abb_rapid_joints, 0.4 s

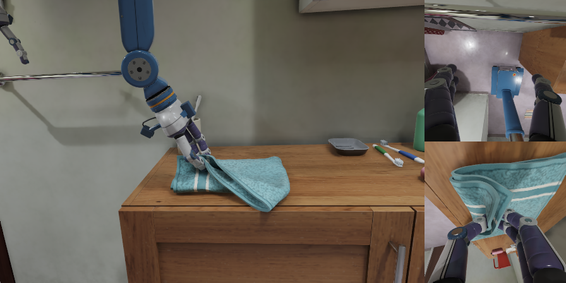R joints 118 7 114 -110 -30 105, 478 -357 60, 16 -44 -88, 98 0 18, 1, tips 0 -13 147, 12 5 147, -12 4 147. L joints 132 0 66 0 -65 90, 658 225 307, 0 0 -100, 0 -100 0, 126, tips 0 75 145, 12 -74 147, -12 -74 147. Torso joints 822. Camera -153 -452 267, 96 11 -25, 10 -99 -5
T_ROB_R: MoveAbsJ [118.2,7.4,114.1,-109.7,-30.2,104.5], vmax, fine, tool0;
T_ROB_R: g_MoveTo 0.8;
T_ROB_R: Set_thumb [0.0,-13.5,146.7];
T_ROB_R: Set_index [11.5,5.2,146.6];
T_ROB_R: Set_middle [-11.5,3.8,146.7];
T_ROB_L: MoveAbsJ [131.7,0.1,65.8,0.0,-64.9,89.8], vmax, fine, tool0;
T_ROB_L: g_MoveTo 126.1;
T_ROB_L: Set_thumb [0.0,75.1,145.4];
T_ROB_L: Set_index [11.5,-74.1,146.5];
T_ROB_L: Set_middle [-11.5,-74.1,146.5];
Set_torso [821.6];

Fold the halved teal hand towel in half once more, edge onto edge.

T_ROB_R: MoveAbsJ [113.5,6.4,92.4,-64.9,-28.2,54.1], vmax, fine, tool0;
T_ROB_R: g_MoveTo 0.0;
T_ROB_R: Set_thumb [0.0,20.3,125.9];
T_ROB_R: Set_index [11.5,-19.4,132.7];
T_ROB_R: Set_middle [-11.5,-22.1,131.8];
T_ROB_L: MoveAbsJ [131.8,0.1,65.9,0.0,-64.8,89.8], vmax, fine, tool0;
